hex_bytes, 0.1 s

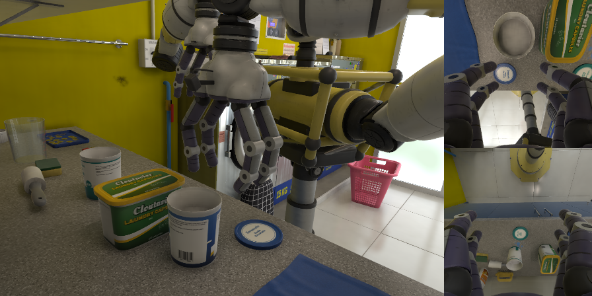R -49 121 1000, 0 100 0, 73 0 -69, 202, tips 29 -117 235, 29 116 235, -29 116 235, -29 -116 235. L 17 223 583, -3 100 -1, -72 -1 69, 107, tips 29 67 235, 29 -66 235, -29 -67 235, -29 67 235. Camera 382, 1 29 96, 100 -4 0

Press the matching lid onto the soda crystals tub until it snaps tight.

80080180080080080000080080080080080080080080080080080080076875A889800800800768800800800800800800800800800800800800
